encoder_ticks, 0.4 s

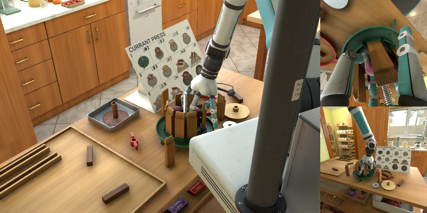R joints 12 44 108 32 37 -131, 548 -17 107, -1 33 -94, -3 94 33, 41, tips 0 -29 146, 95 -31 143, 16 23 146, -18 23 146, -99 -32 140. Torso joints 830. Base. Camera -372 504 847, 77 -32 -56, -40 -92 -3
2180,2550,3275,2415,2468,562,41,0,-29,146,95,-31,143,16,23,146,-18,23,146,-99,-32,140,830,0,0,2048

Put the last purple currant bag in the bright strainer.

2180,2522,3283,2402,2486,579,47,0,-32,146,98,-33,141,18,25,146,-19,25,146,-101,-33,139,830,0,0,2048
